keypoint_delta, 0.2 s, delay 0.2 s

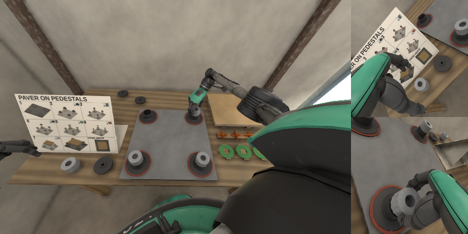R 140 512 519, 0 100 0, -76 0 -64, 50, tips 14 12 124, 24 77 125, 6 77 125, -10 41 62, -20 39 56. L -438 354 110, 0 100 0, -29 0 -96, 84, tips 15 2 124, 23 -96 126, 6 -96 125, -10 -40 66, -21 -39 59. Base. Head -28 45. Camera 585, 2 74 67, 100 -3 0

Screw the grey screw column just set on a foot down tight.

R501502500497500476503501524t503534493i498483497m500484496r500500496l500500497 L500500501499500495502500503t500500500i500500500m500500500r500500500l500500500 B500500500
